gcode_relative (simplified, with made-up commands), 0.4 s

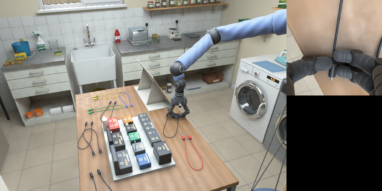R 684 -428 2, 0 0 -100, 97 -25 0, 3, tips 0 -15 157, 15 8 160, -15 13 160. Base. Camera 1071 733 871, -11 -86 -50, -99 14 -3

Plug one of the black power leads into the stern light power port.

G91 G1 X-0.3 Y0.0 Z23.9 A-0.7 B-1.5 C0.0 S0.0
M100 (thumb) 0.0 -2.4 2.5
M100 (index) 0.0 1.6 0.9
M100 (middle) 0.0 1.2 1.8
